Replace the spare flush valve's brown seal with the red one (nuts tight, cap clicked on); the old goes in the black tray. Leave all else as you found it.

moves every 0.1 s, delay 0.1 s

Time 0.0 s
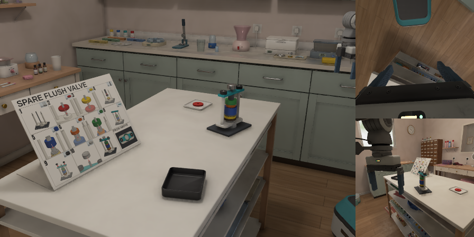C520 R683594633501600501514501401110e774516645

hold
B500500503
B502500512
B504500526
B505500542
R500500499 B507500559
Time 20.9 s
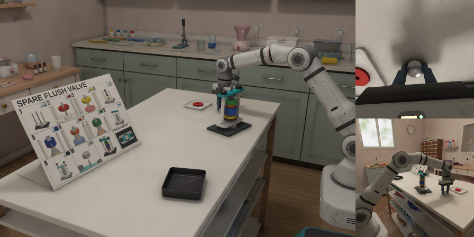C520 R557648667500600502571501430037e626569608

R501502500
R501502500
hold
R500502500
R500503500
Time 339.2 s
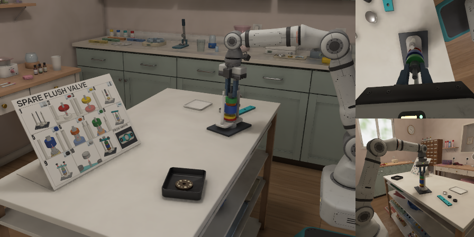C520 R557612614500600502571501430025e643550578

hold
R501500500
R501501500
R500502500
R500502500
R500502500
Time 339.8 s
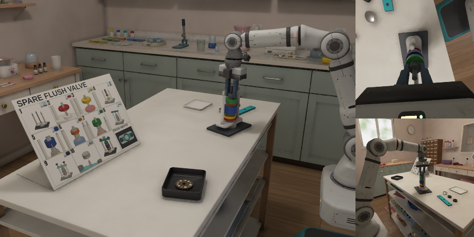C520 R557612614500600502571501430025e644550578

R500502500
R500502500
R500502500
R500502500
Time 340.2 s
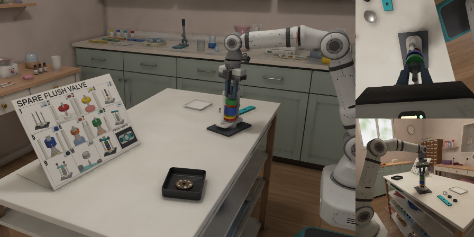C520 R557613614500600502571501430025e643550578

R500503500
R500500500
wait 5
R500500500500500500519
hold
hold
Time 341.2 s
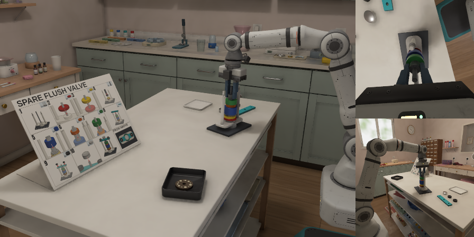C520 R557613614500600502571501430026e643550578

hold
hold
hold
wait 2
R500490500
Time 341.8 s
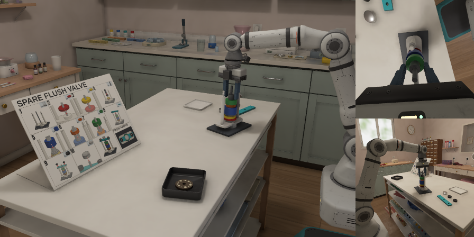C520 R557613614500600502571501430044e643550578

R500480500
R501476500
R501478500
R501478501
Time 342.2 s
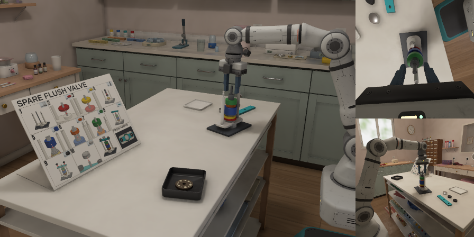C520 R558606614500600502571501430044e644550578

R502478504
R505477511
R508477519
R512482529
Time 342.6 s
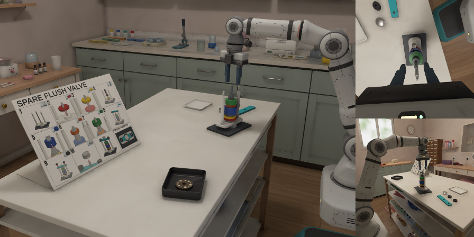C520 R559596617500600502571501430044e643551579

R516489538
R517496542
R516501540
R515505539
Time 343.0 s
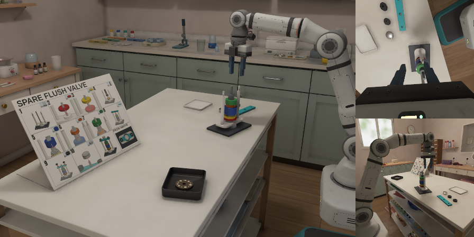C520 R565592632500600501571501430044e643551584

R516508538
R517511539
R518515538
R518520537
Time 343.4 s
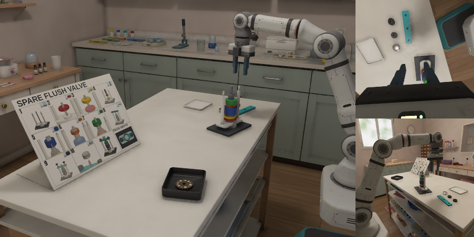C520 R572596648500600501571501430044e644553590

R517525533
R516530528
R515533523
R513536519
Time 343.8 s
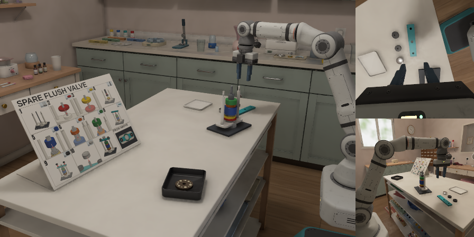C520 R579608662500600501571501430044e645554596

R510539516
R507541513
R505541509
R504539507
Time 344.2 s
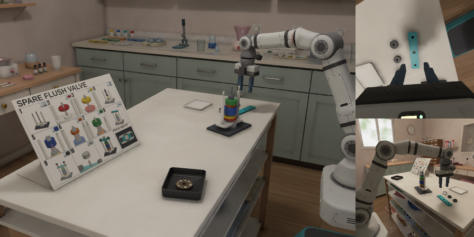C520 R583624668500600501571501430044e645555599

R503535505
R502529503
R500524501
R500518500
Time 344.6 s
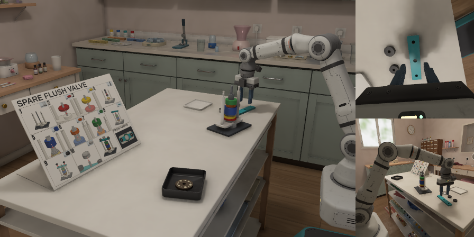C520 R584638670500600502571501430044e644557602

R500513499
R500507499
hold
hold
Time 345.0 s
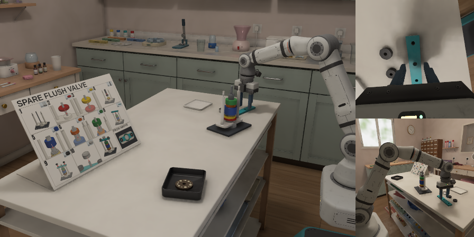C520 R584643669500600502571501430044e643557603

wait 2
R500500500
R500502500
R500504500
R500505500
R500506500
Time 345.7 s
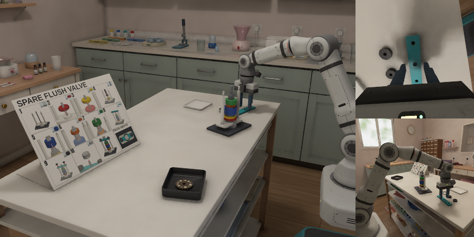C520 R584644669500600502571501430044e643558603

R500506500
R501505500
R501504500
R501505500
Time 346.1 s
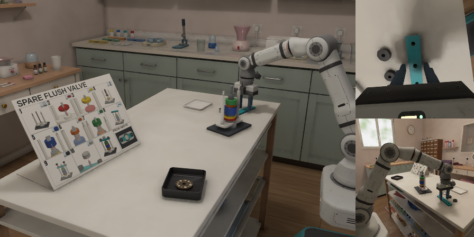C520 R584646669500600502571501430044e643558603

hold
hold
hold
R500500500500500500460
R500500499500500500460
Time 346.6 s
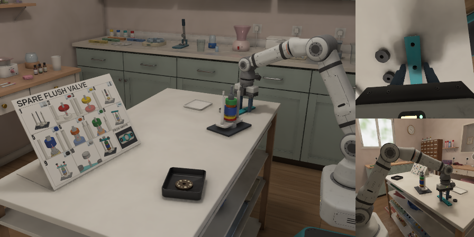C520 R584648669500600502571501430044e642558603

R500500499500500500460
R500499500500500500466
hold
hold
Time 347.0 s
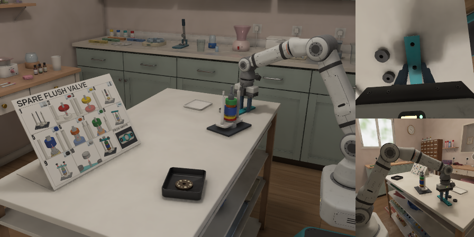C520 R584648669500600502571501430031e642558603

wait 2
R501496500
R501491500
R500489500
R500489500
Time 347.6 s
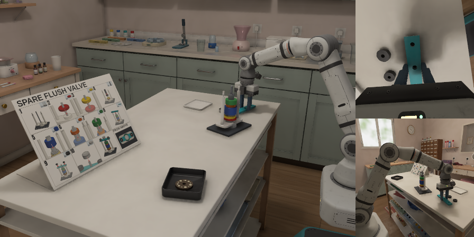C520 R585645669500600502571501430031e643558603

R500486500
R500481501
R500474501
R500469501
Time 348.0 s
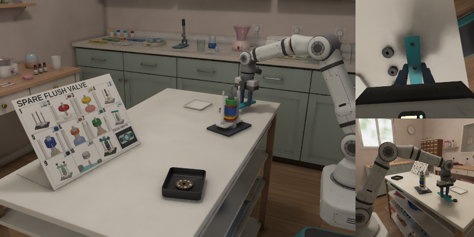C520 R584639670500600502571501430031e644557602

R500464500
R499462498
R498460496
R497459495
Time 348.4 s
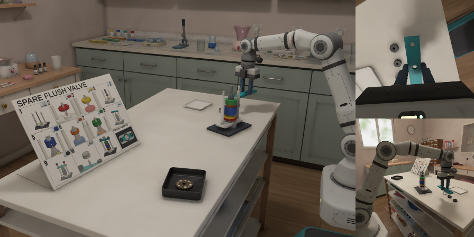C520 R584624669500600502571501430031e645556600

R495460495
R492461494
R490462492
R489464489
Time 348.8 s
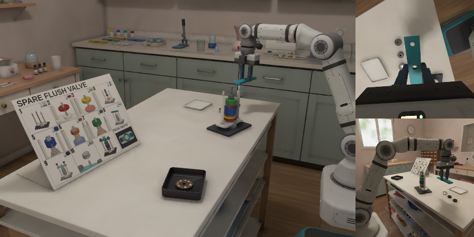C520 R582607667500600502571501430031e645555599

R486468483
R484474476
R482480471
R482484469
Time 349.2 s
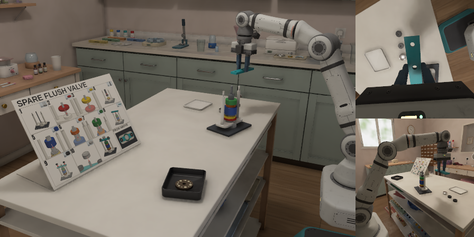C520 R576594659500600502571501430031e642556598

R482488466
R483490464
R485493463
R486497463
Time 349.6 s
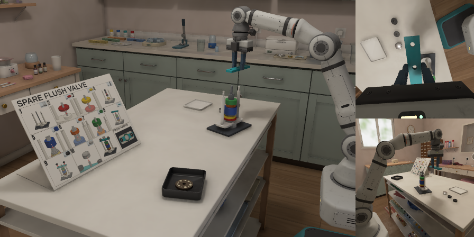C520 R568589644500600502571501430031e640555592

R486500463
R486500463
R487499463
R487498463
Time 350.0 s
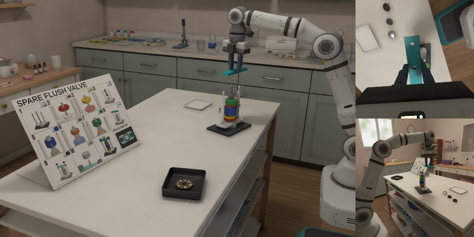C520 R562589629500600502571501430031e641553585

R488503466
R490508471
R495515481
R500519490
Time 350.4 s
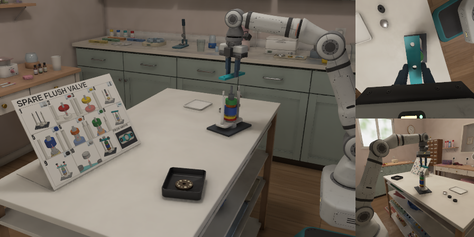C520 R557591616500600502571501430031e641552580

R501518496
R501513499
R501507500
hold
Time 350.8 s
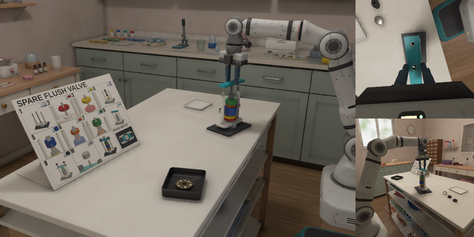C520 R558598614500600502571501430031e643551579

hold
R500499500
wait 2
R499500499
R498501498
R498501498
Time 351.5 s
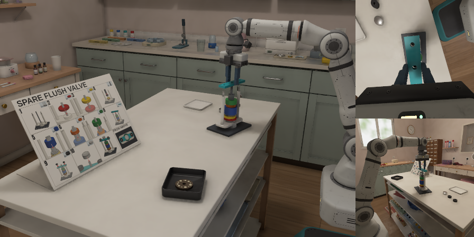C520 R558598614500600502571501430031e643551579

hold
hold
R500500499
R500501499
R500503499
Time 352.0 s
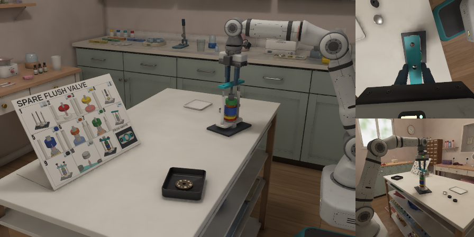C520 R557599613500600502571501430031e643551578

R499503500
R499503500
R499504500
R499505499
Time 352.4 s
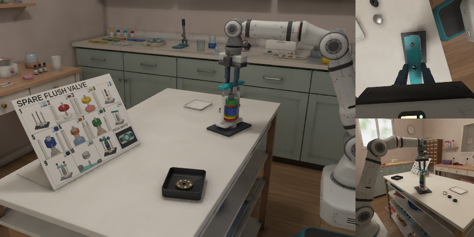C520 R557600613500600502571501430031e643551578

R499504499
R499504499
R499504499
R500504499
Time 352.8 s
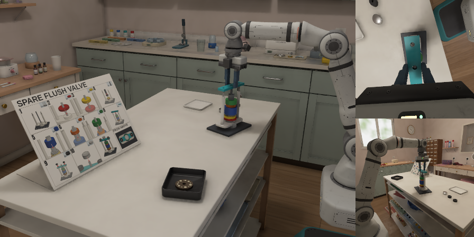C520 R557602613500600502571501430031e643551578

R500504499
R500504499
R500503499
R500503499
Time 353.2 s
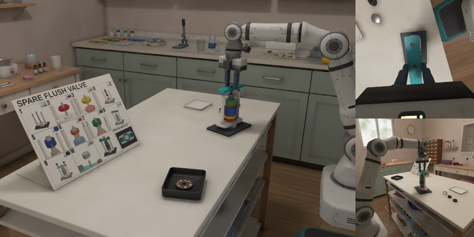C520 R557603613500600502571501430031e643551578

R500503500
R500504500
R500504500
R500503500
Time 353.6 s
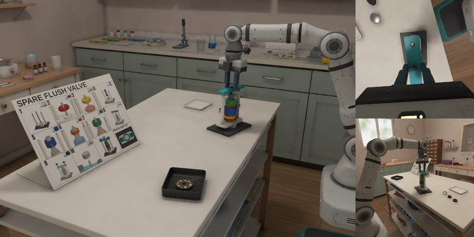C520 R557605613500600502571501430031e643551578

R500503500
R500503500
R500502499
hold
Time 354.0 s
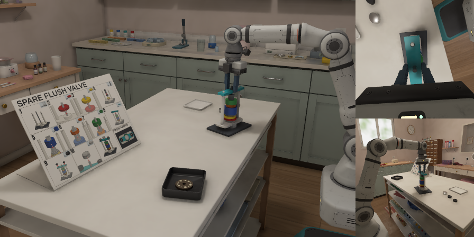C520 R557606613500600502571501430031e643550578

hold
R500500500
hold
R500501499
R500502499
R499502499
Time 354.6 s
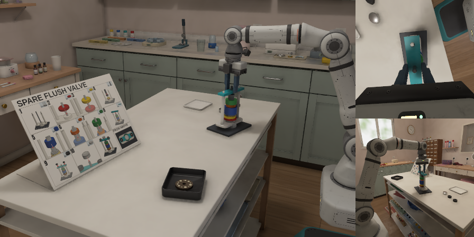C520 R557607613500600502571501430031e643550578

hold
R499501499
R499502499
R499503499
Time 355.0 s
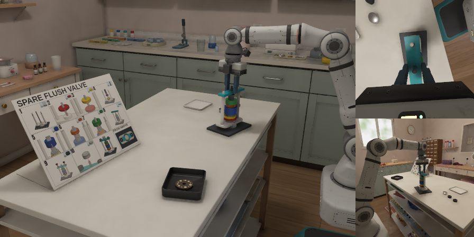C520 R557607613500600502571501430031e643550578

hold
R500500500
hold
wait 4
R499500499500500500514
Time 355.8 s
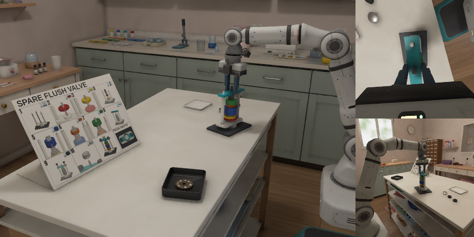C520 R557608613500600502571501430031e643550578

R499500499500500500513
hold
hold
hold
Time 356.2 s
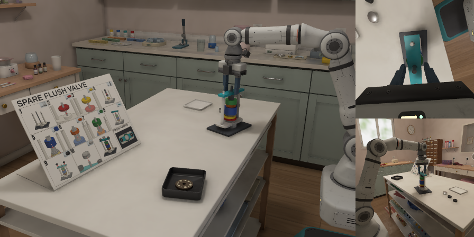C520 R557608613500600502571501430044e643550578

hold
R500493501
R500487501
R500485500
R500485499
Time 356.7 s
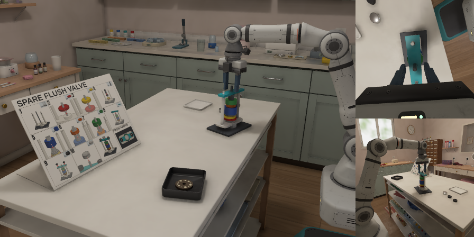C520 R557605613500600502571501430044e643551578

R500483501
R501482505
R504481515
R507482526
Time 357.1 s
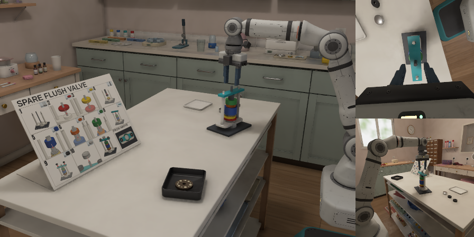C520 R557598614500600502571501430044e642551579

R510486535
R511492539
R512496543
R512499545
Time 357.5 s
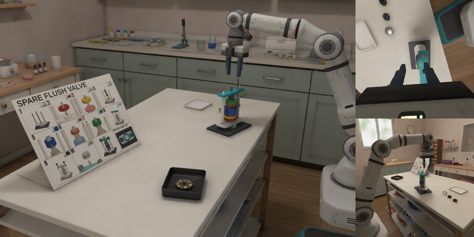C520 R561593627500600501571501430044e641552584

R511503544
R511504542
R510507541
R510510541
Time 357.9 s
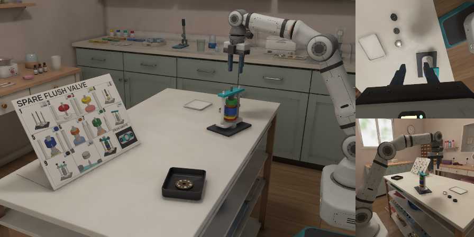C520 R566593647500600501571501430044e639555592

R510513541
R511516541
R511520540
R510523537
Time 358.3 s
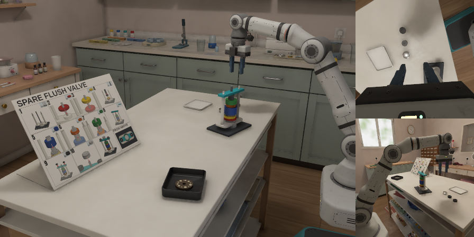C520 R571599665500600501571501430044e637560601

R510526533
R511529530
R510533527
R508536524
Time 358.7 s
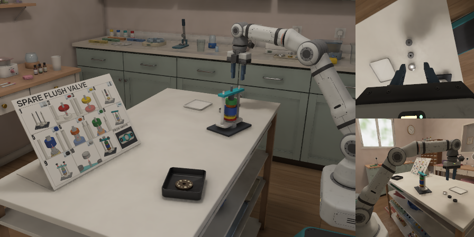C520 R575611678500600501571501430044e636564609

R505538520
R503539516
R502537512
R502534508
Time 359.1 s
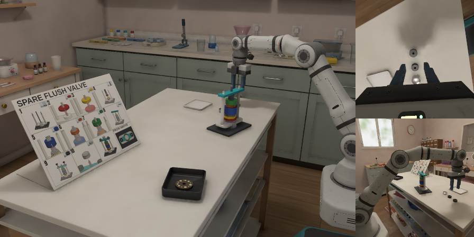C520 R577627686500600501571501430044e636567614

R503529504
R502526502
R501520501
R501514500
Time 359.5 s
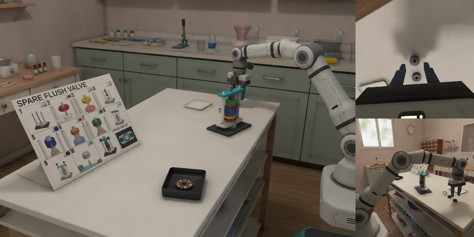C520 R578639688500600502571501430044e635568616

R501507500
hold
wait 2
R500501500
R500504500
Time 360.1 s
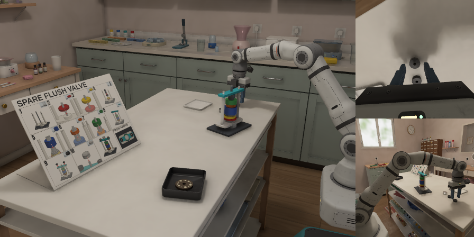C520 R578642688500600502571501430044e635569616

R500506499
R500506500
R500506500
R500507501
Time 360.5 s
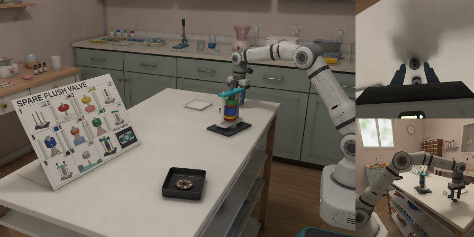C520 R578644688500600502571501430044e635569617

R500506500
R501506500
R501505500
hold
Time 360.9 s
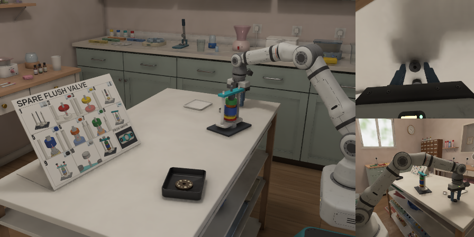C520 R578647688500600502571501430044e635569617

hold
hold
R500499500500500500460
R500499500500500500460
R500500500500500500460
